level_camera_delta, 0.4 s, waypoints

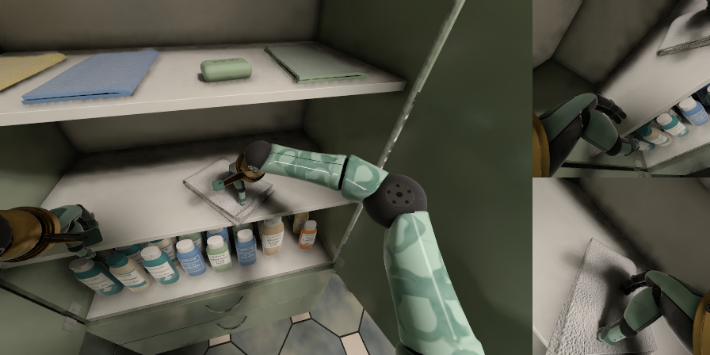R -73 388 378, -9 100 -1, -36 -2 93, 70, tips 13 -2 104, 17 81 105, 3 81 105. L -320 339 200, -6 100 3, 45 6 -89, 38, tips 13 -14 105, 18 -64 106, 4 -65 105. Camera 1332, 0 67 74, 100 0 0

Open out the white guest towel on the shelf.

R549504507503449492499t496500500i500500500m499500500 L500500500500500500499t500500500i500500500m500500500
